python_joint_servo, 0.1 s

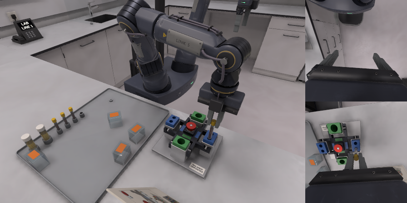R joints 40 25 37 77 -35 82 84, 481 -397 1074, 0 0 -100, 100 9 0, 14. L joints -45 7 -13 86 -15 98 32, 356 125 1226, 0 0 -100, 0 100 0, 110. Torso joints 530. Base. Camera 584 -817 1471, -50 60 -62, 78 63 -2
right.servo_j([0.691, 0.432, 0.647, 1.338, -0.609, 1.439, 1.469])
right.gripper.move(0.014)
left.servo_j([-0.787, 0.129, -0.223, 1.493, -0.268, 1.709, 0.551])
left.gripper.move(0.110)
torso.move(0.530)
base.move(0.000, 0.000, 0.000)

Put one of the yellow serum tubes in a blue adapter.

right.servo_j([0.696, 0.438, 0.640, 1.360, -0.613, 1.411, 1.474])
right.gripper.move(0.010)
